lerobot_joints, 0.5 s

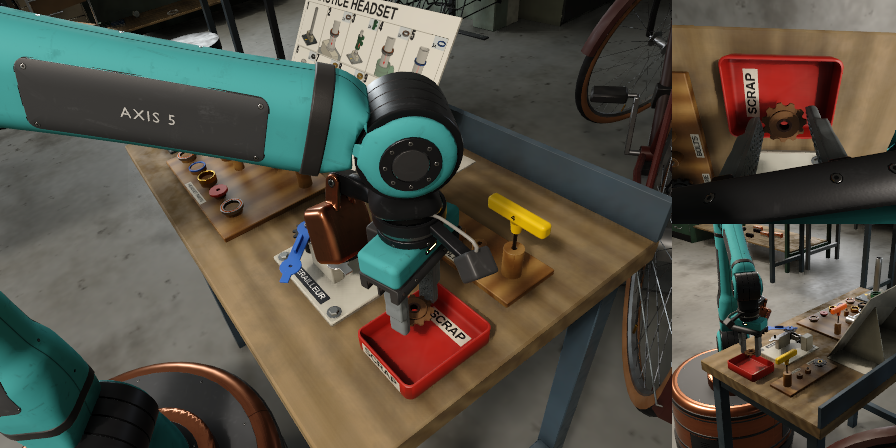R joints 12 -8 118 1 70 -138, 543 -100 869, 0 1 -100, -81 -58 -1, 45. Camera 444 -430 1291, 7 77 -64, 96 -22 -15
{"j1.pos": 11.9, "j2.pos": -8.3, "j3.pos": 117.8, "j4.pos": 0.6, "j5.pos": 70.5, "j6.pos": -137.6, "grip.pos": 41}

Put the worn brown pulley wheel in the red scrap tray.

{"j1.pos": 12.4, "j2.pos": -7.3, "j3.pos": 118.5, "j4.pos": -0.1, "j5.pos": 68.8, "j6.pos": -138.7, "grip.pos": 32}
